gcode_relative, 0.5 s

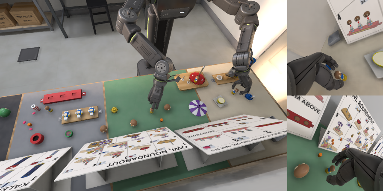R 691 -278 77, 0 0 -100, 84 -55 0, 36, tips 12 15 105, 20 63 106, 6 63 106, -8 34 56, -18 33 50. L 697 227 44, 0 0 -100, -83 -55 0, 36, tips 12 -15 104, 20 -64 106, 5 -63 106, -8 -34 56, -18 -33 50. Base. Camera 985 -435 726, -48 14 -87, 23 97 3

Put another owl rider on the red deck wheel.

T1 G91 G1 X5.9 Y-12.0 Z-3.6 A0.0 B0.2 C-2.5 S35.9
T2 G91 G1 X-0.2 Y0.4 Z-1.9 A0.0 B0.0 C0.0 S36.5
